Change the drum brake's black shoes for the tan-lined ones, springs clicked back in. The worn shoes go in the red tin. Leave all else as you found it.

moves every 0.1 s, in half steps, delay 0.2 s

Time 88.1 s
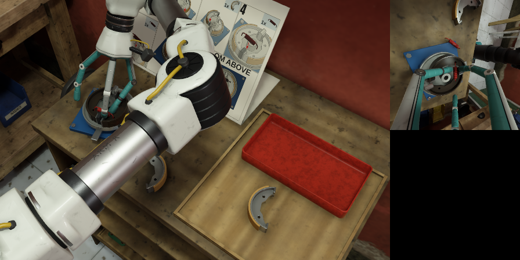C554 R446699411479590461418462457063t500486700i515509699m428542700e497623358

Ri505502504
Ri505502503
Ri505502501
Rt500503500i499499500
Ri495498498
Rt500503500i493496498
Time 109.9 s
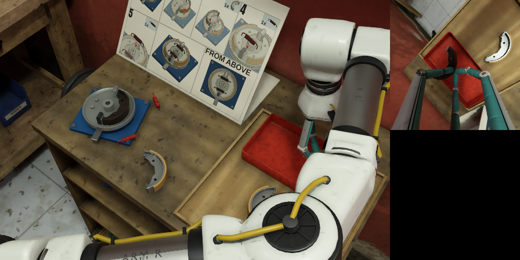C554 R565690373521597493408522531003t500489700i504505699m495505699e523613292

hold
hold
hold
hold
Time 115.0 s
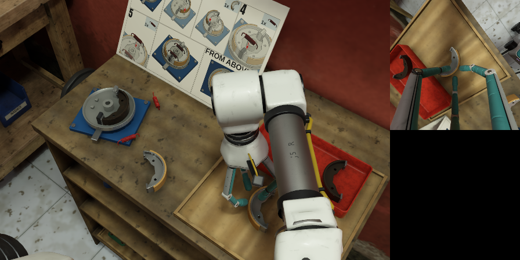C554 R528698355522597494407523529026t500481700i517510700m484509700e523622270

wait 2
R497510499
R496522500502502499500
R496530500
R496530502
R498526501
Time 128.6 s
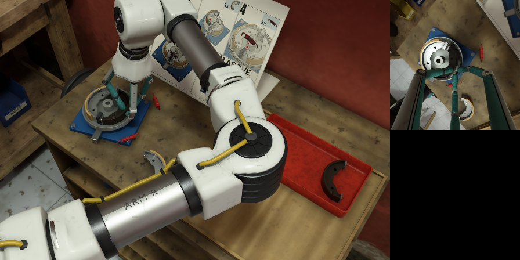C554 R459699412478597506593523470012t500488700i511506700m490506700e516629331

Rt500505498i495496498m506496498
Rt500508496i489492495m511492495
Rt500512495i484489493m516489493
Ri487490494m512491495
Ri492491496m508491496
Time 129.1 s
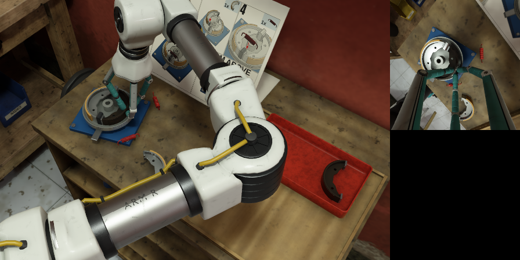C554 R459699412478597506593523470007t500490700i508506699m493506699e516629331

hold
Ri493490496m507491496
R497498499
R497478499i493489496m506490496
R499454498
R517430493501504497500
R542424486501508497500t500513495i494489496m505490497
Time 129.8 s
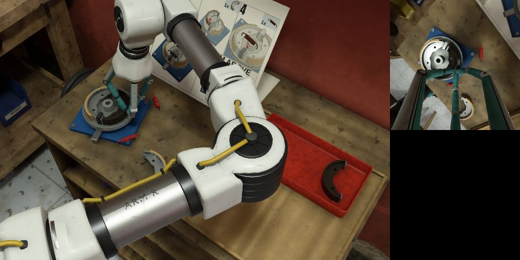C554 R459698412478597506593523470003t500490700i505505698m495505698e516629331

R578442475499514498500e523478442
R607468466500516500500e528488426
R623488462500518500500i495489497
R629496461500520500500
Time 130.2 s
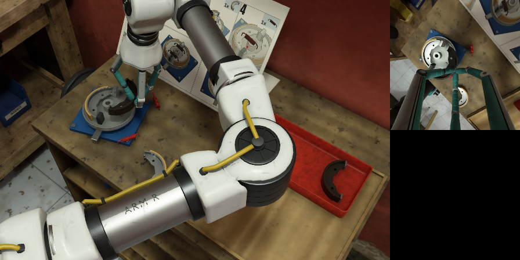C554 R467687409479598507591522465003t500489700i505505698m495505698e518624327

R629498461499520498500
R629498461499522498500t500514495i496489497m504490497
R629498461499520498500
R631496460499520498500
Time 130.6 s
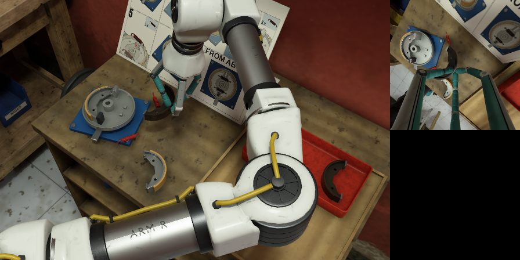C554 R489687403480598509587522455003t500489700i505504699m495504698e522625313

R631498460499520498500m503490497
R631498460499522498500e507506450
R630498458500522500500e505504456
R630496458502522499500e504500461
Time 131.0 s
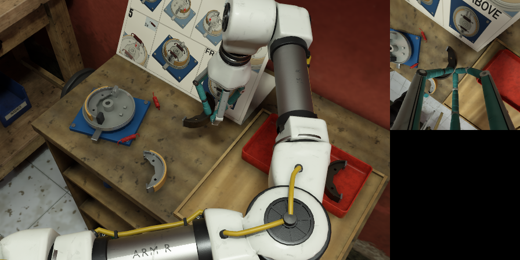C554 R511687397481598511581522445003t500489700i505504699m495504698e525626302

R631494460502520499500
R628498459501520497500
R618512462499518498500
R604526466499516498500
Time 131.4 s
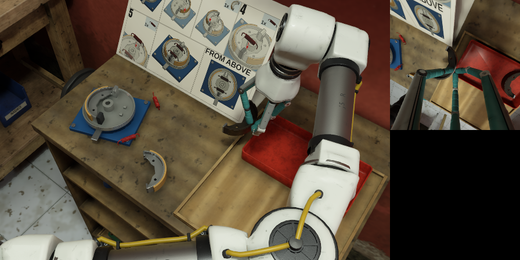C554 R534687390483597514573522436003t500489700i505504699m495504698e525626295

R572536477500512500500
R538540486
R511530494
R501514497
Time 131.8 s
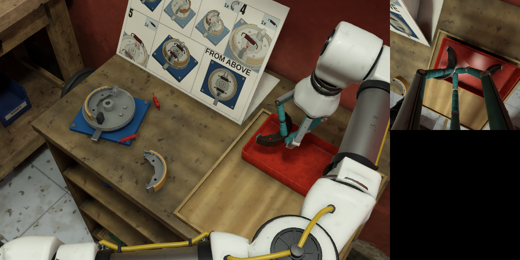C554 R550692385483597515567522429003t500489700i505504699m495504698e526628294

R497502499501500497500
hold
hold
hold
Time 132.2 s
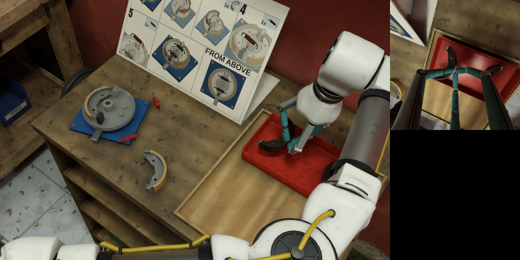C554 R552695385484598515567522429003t500489700i505504699m495504698e526630293

hold
hold
R495494498
hold
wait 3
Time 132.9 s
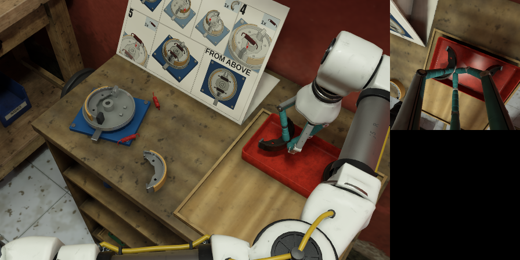C554 R551695385485598515567522429003t500489700i505504699m495504698e526630293

R497514499
R497530499501500502500
R497544499t500515494i497489497
R497546499
R497540499
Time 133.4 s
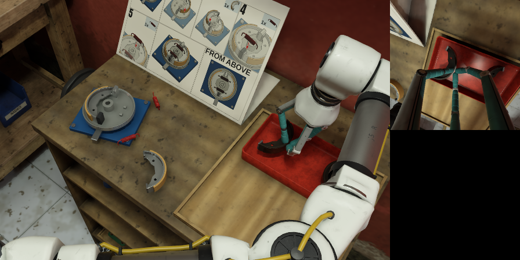C554 R551698385484597516567522429003t500489700i505504699m495504698e526630293

R497530499
hold
hold
hold
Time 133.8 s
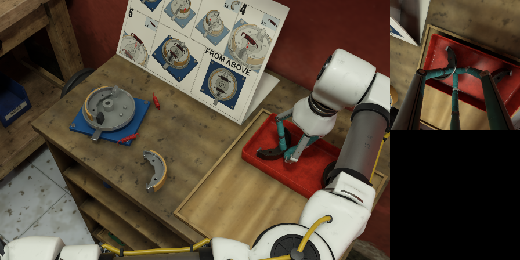C554 R551705385484597516567523429003t500489699i506504699m495504698e526633293

R497502499t500512496i497493498m502493498
Rt500504499i499497500m501498500
Rt500499500i501500500m499500500
Rt500499500i501501500m499501500
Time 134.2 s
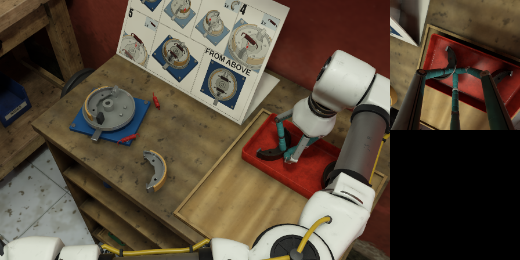C554 R551705385484597516567523429003t500489699i505504699m495504698e526633293

Rt500498500i502501500m498501500
Rt500498500i503501500m497501500
Rt500494500i507503500m494503500
Rt500491500i508504500m492504500
Rt500491500i507504500m493503501
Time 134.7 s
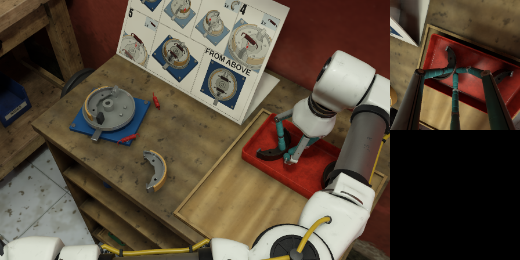C554 R551705385484597516567523429009t500487699i508506699m492506698e526633293

Rt500493500m495502501
Rt500496501i502501501
Rt500502501
Rt500504500
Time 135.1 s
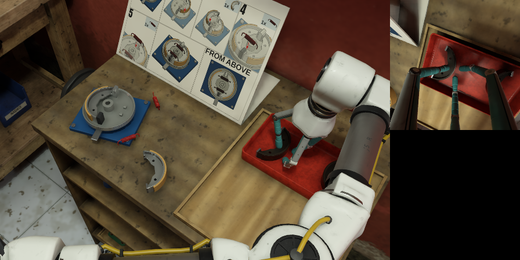C554 R551706385484597516567523429028t500476699i516510699m484509699e526634293

Rt500505500
Rt500504500
Rt500504500
hold
R499486498
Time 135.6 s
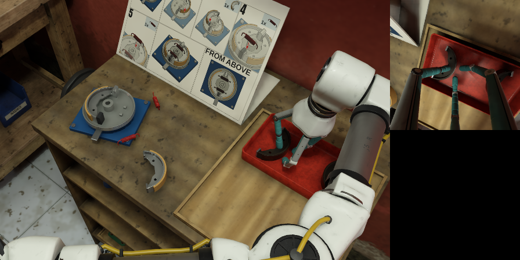C554 R551705385484597516567523429026t500480700i517510700m484510699e526633293

R499462498t500502499
R485438497500494500500t500500499
R457426496499486498500t500498500e500474496
R425438493499474498500e499476487
R398460490499462498500
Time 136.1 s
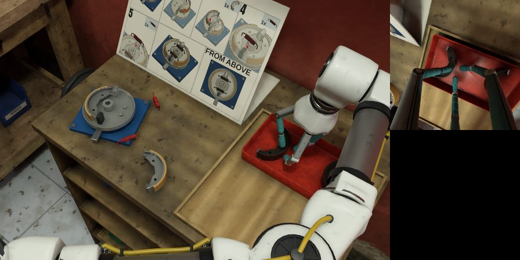C554 R551701385483597516567523430024t500483699i517510700m484510699e526632292

R383480487499454498500
R375492484499452498500
R372496484497452499500
R372498484498452501500
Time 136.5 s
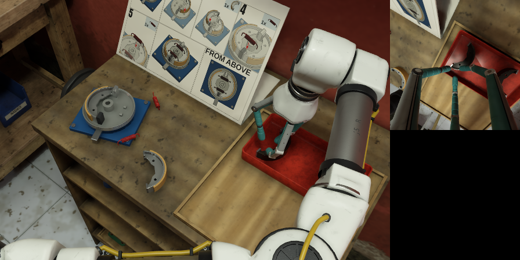C554 R537693383482598512579522443025t500481699i517510700m484510699e526629289

R373498485498450501500
R373496485499450503500
R371496486499450503500
R370496484499452503500e500494516
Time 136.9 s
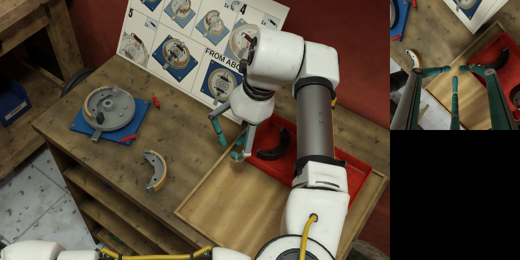C554 R516693381481598506592520467025t500481699i517510700m484510699e526629288

R375500484499452503500
R380502486500454504500
R400514489500462504500
R433528494500474504500
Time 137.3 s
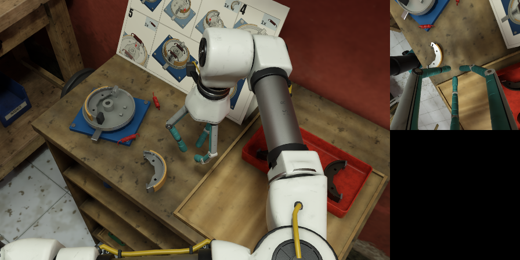C554 R495693378479598500598521495025t500481699i517510700m484510699e526629291

R464532497499486503500
R485522497
hold
hold
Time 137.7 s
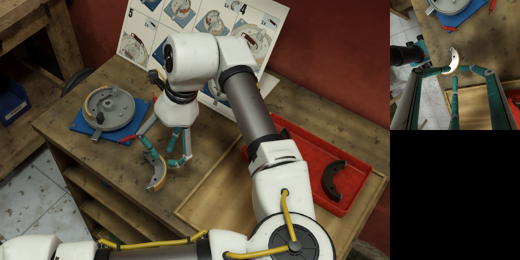C554 R482697377478597496597523512025t500481699i517510700m484510699e526630295

hold
hold
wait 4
R501516502
R504532503
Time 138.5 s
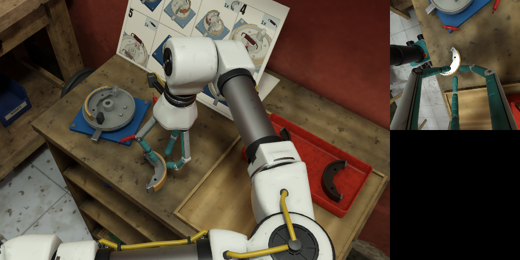C554 R482698377477597496596523513025t500481699i517510700m484510699e526630295

R504542503
R503540501
R500536500
R497532499
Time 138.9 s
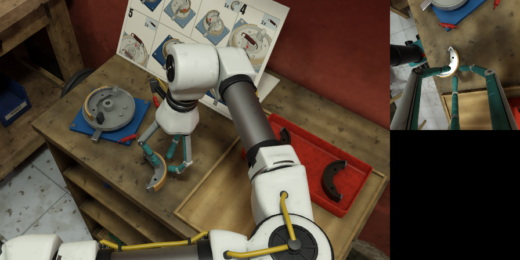C554 R483703377477597496596523513025t500481699i517510700m484510699e526632295

R497520499
R497510499
hold
hold
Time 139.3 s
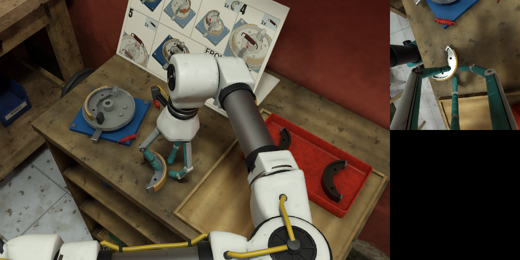C554 R483709377477597496596523513025t500481699i517510700m484510699e526634295

Rt500505500i495497499m503498500
hold
Ri495497500m503498500
Rt500506500i497497500m503498500
Ri497498501m503498501
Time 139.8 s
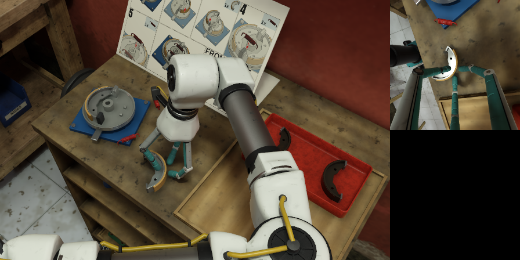C554 R483708377477597496596523513020t500483700i513508699m486508699e526634295

Rt500506500i496497500m503498500
R500502500501500497500t500507499i495497500m504498500
Rt500507499i499499499m505497499
Rt500507499m505497500
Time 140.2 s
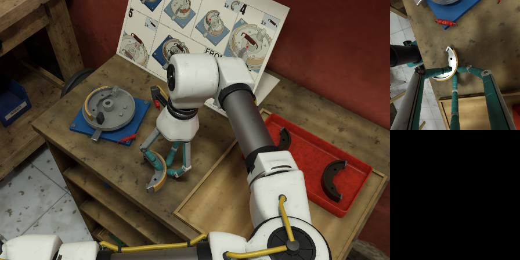C554 R483708377477597496596524513013t500485700i510506700m489506700e526634295

Rt500503499i497498499m501499500
Rt500507497i491494497m505496497
Rt500511496i486491495m510493495
Rt500513495i487491494m512492494
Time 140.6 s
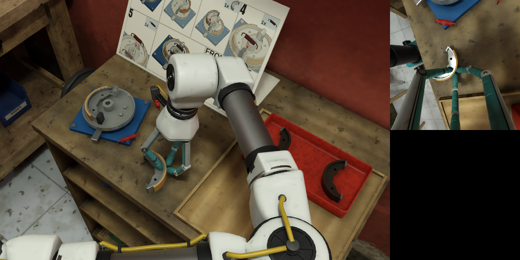C554 R483708377477597497596523513008t500488700i508505700m492506700e526634295

Rt500512496i490491495m510492495
R499498498m509492496
R499480498m510493495
R499454498
R496416500e500472500
R491392505i488491494e498460505
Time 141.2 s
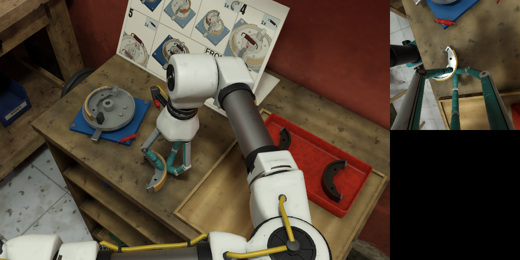C554 R483708377478597496597523513003t500489699i504504699m495504698e526634295

R477392529500510500500
R458412557500520500500
R440446586499530498500
R429472603499538498500
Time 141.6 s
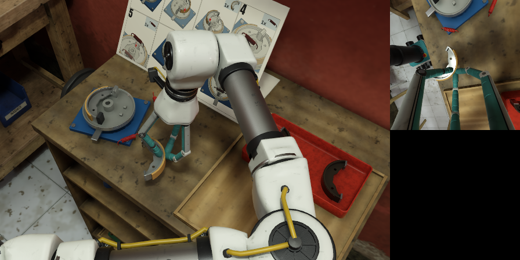C554 R482693378478597497597522512003t500489699i504504699m495504698e525628297

R423490609500540500500
R420496608500542500500e469486606
R424502603501540502500e468488595
R433508594501536502500
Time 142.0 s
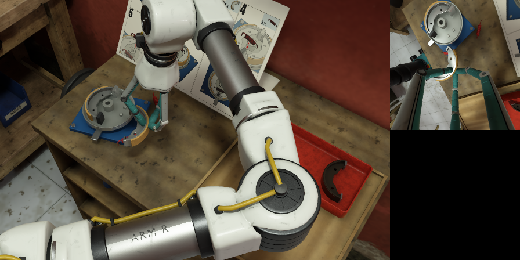C554 R472687394478598501597522493003t500489699i504504699m495504698e522625314

R453520567503526501500
R472530536
R487526514
R494514501
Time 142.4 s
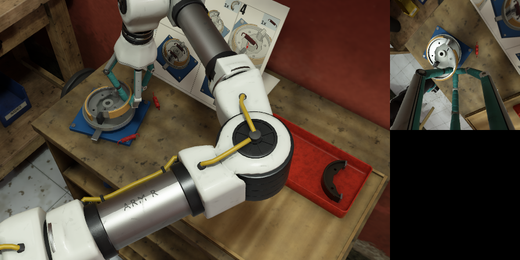C554 R461688410478597505594522473003t500489699i504504699m495504698e517623330

hold
hold
hold
R499510498500502500500
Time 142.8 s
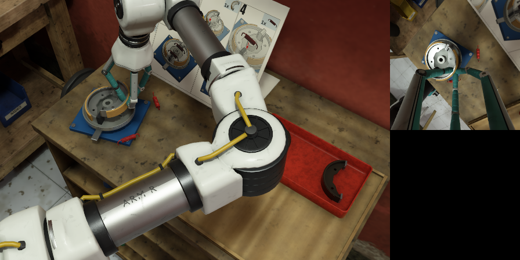C554 R460692412478597506593523470003t500489699i504504699m495504698e516624331

R499522498
R498532496
R497534499
R495528498
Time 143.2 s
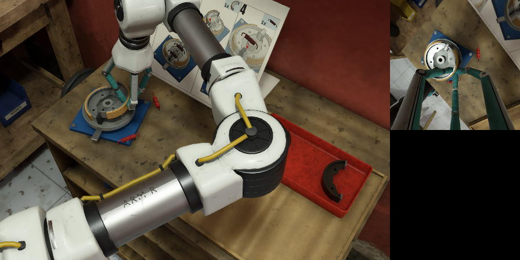C554 R460694412478597506593523470003t500489699i504504699m495504698e516625331

R493520499
R493510499
hold
R496500500i489491495
